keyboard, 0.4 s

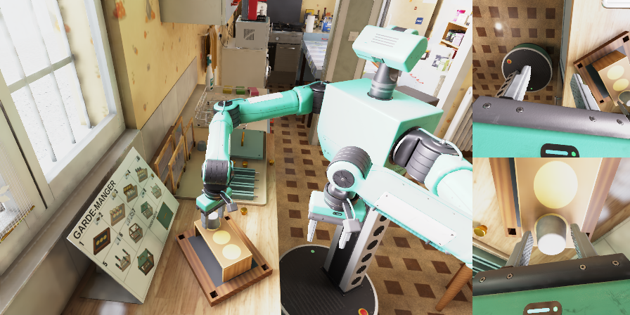R -50 715 687, -6 100 6, -70 0 -72, 59. L 235 539 466, 0 100 1, -97 0 24, 63. Base. Camera 837, 2 56 83, 100 -4 0

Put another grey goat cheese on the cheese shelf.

R> r4
